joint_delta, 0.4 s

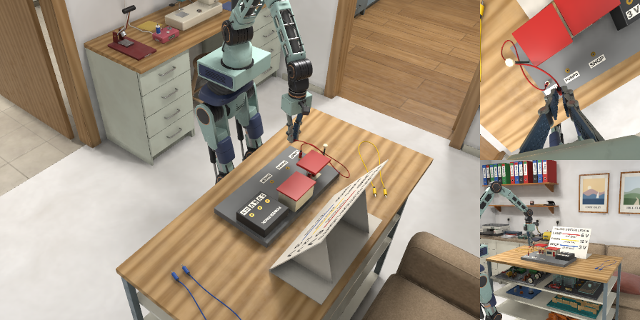R joints 25 32 -3 101 1 46 -8, 482 -230 151, 2 -2 -100, -34 -94 1, 11. Torso joints 438. Base. Camera 1137 -1396 1201, -46 59 -66, 79 62 1

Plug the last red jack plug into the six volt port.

R655495542497554379310495 B500500500
